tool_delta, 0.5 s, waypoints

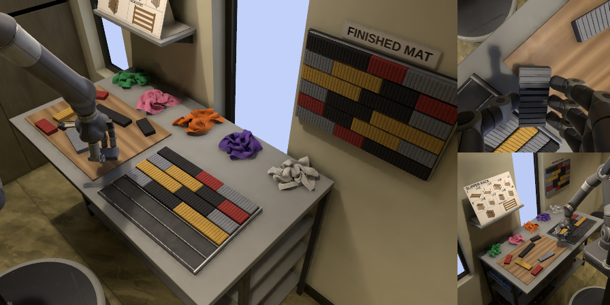R -427 855 966, -1 98 20, -6 -20 98, 39, tips 0 -32 175, 30 31 178, 0 31 178, -30 31 178. Base. Camera 955, 0 66 75, 100 -1 0

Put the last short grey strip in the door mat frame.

R362359470495492535485t500522493i500488497m500487497r500488497 B500500500
